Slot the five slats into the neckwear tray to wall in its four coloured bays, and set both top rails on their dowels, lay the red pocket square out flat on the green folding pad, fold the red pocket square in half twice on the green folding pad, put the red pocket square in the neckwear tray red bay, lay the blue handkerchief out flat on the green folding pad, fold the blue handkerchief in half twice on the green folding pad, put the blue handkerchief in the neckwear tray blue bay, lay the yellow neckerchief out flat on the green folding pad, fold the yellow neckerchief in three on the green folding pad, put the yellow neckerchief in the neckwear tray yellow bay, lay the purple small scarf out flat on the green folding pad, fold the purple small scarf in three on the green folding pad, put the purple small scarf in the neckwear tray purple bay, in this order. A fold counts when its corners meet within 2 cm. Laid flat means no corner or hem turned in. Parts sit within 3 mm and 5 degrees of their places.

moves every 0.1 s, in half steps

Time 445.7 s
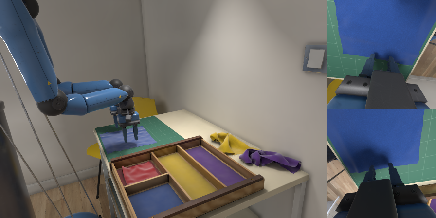C518 R452617493500600500593500536040e400548433 L431617539500600500407500463040e354549522

R499522499500498500500 L501522501
R500524500501498499500 L500524500
R500524500501498499500 L500522500
R500518500500498500500 L500516500500498500500
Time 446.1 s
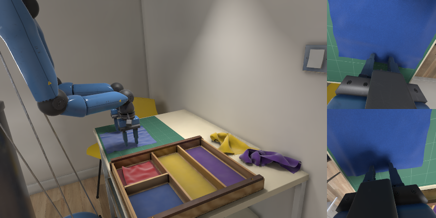C518 R452623492500600500593499538040e400548433 L432622539500600500407500463040e355549522

R500510500 L500510500
hold
L500502500
hold
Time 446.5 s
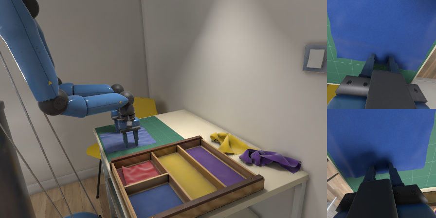C518 R452624492500600500592500538040e401548433 L432624539500600500408500462040e356549522

hold
hold
R500502500
R500504500 L500502500
R500504500 L499506501
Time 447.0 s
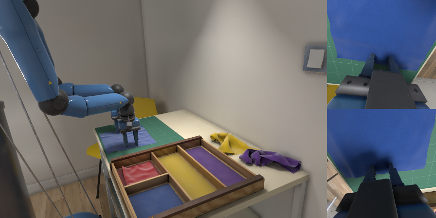C518 R452624492500600500592500538040e401548433 L432624539500600500408500462040e356549522

R500504500 L500506500
R500506500 L499506499
hold
hold
